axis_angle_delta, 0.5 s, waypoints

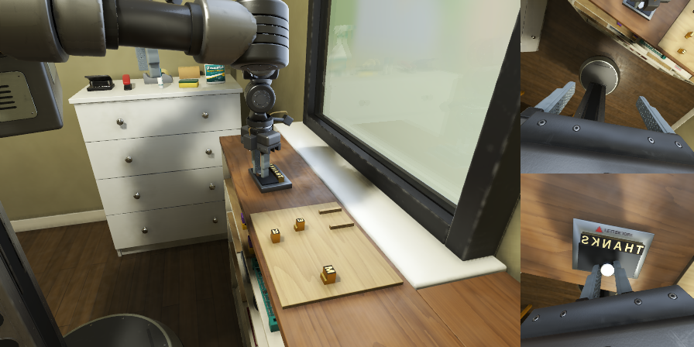R 556 -104 37, 0 0 -100, 20 -98 0, 23. L 315 -34 323, 0 0 -100, 0 -100 0, 110. Camera 172 -784 424, 44 78 -45, 87 -50 -2

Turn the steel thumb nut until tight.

right position: 0.0 -0.1 -0.1; rotation: -0.03 0.17 0.98 0.3; gripper: 3.8
left position: 0.0 -0.1 0.1; rotation: 0.96 0.20 0.17 0.1
